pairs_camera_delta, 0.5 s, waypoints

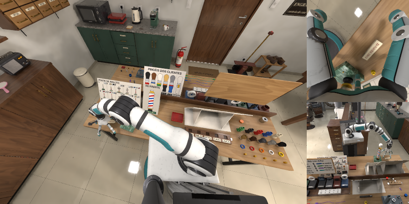R -404 203 908, -3 60 80, 42 -72 55, 158, tips 0 -103 138, 98 -32 138, 60 82 139, -60 82 139, -98 -32 138. Base. Camera 936, 0 -54 -84

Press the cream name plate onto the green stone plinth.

position x=+10 y=+11 z=-12 rotation rx=-0.9 ry=-11.0 rz=-16.3 thumb thumb_x=+0 thumb_y=+4 thumb_z=+3 index index_x=-5 index_y=+1 index_z=+4 middle middle_x=-2 middle_y=-3 middle_z=+3 ring ring_x=+3 ring_y=-3 ring_z=+3 little little_x=+5 little_y=+1 little_z=+4 | base forward=+0 left=+0 turn_left=+0.0
